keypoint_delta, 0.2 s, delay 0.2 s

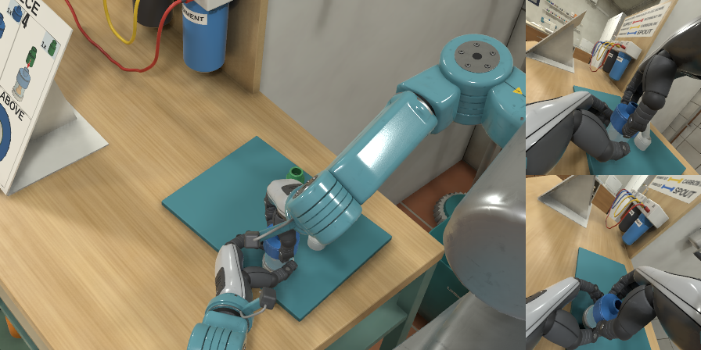R 96 914 700, 0 100 1, -18 -1 98, 43, tips 14 15 124, 21 72 125, 4 73 125. L 96 954 698, 74 34 58, 61 1 -79, 36, tips 15 -20 125, 21 -69 125, 4 -72 125. Base. Camera 993, 6 74 67, 100 -8 0

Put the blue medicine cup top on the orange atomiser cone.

R499504501493499514509499486t504521497i499488498m501494499 L500501501492499511509499488t504479495i499513497m500509498 B500500500
